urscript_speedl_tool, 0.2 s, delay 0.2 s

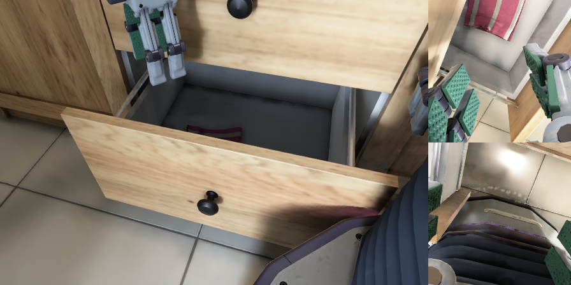R 292 270 247, 0 100 0, 96 0 -29, 112. L -88 260 394, 0 100 0, 47 0 -88, 60. Camera 616, -2 75 66, 100 2 0

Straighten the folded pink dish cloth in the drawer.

speedl(in_tool([0.000, 0.000, 0.000, 0.00, 0.00, 0.00]), a=5) # right
rq_move(0) # right
speedl(in_tool([0.003, -0.002, 0.046, 0.08, -0.01, 0.07]), a=5) # left
rq_move(209) # left
